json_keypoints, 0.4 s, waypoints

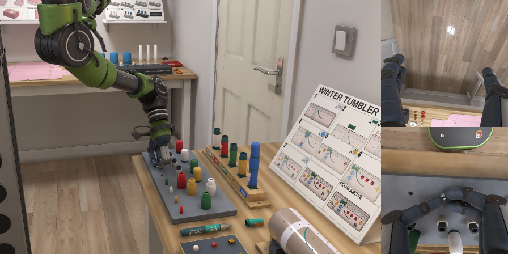R 340 -120 0, 0 0 -100, -7 100 0, 2, tips 0 -11 129, 12 10 131, -12 8 130. L 253 741 238, 0 0 -100, -100 0 0, 126, tips 0 75 145, 12 -74 147, -12 -74 147. Base. Camera 22 -1178 519, 34 88 -33, 93 -36 2
{"right": {"points": [340.7, -119.8, 119.9, 341.0, -131.2, 0.0, 339.5, -108.9, -0.1], "thumb": [0.0, -10.5, 128.6], "index": [11.5, 9.9, 130.6], "middle": [-11.5, 7.8, 129.8]}, "left": {"points": [253.1, 741.5, 358.2, 179.8, 741.2, 238.3, 325.9, 741.2, 238.0], "thumb": [0.0, 75.2, 145.4], "index": [11.5, -74.1, 146.5], "middle": [-11.5, -74.1, 146.5]}, "base": [0.0, 0.0, 0.000]}

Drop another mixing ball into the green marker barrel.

{"right": {"points": [340.8, -119.7, 144.1, 341.1, -130.3, 24.1, 339.7, -109.7, 24.1], "thumb": [0.0, -9.8, 128.9], "index": [11.5, 7.4, 129.6], "middle": [-11.5, 8.0, 129.6]}, "left": {"points": [253.1, 741.4, 358.2, 179.9, 741.2, 238.3, 326.0, 741.3, 238.1]}, "base": [0.0, 0.5, 0.000]}
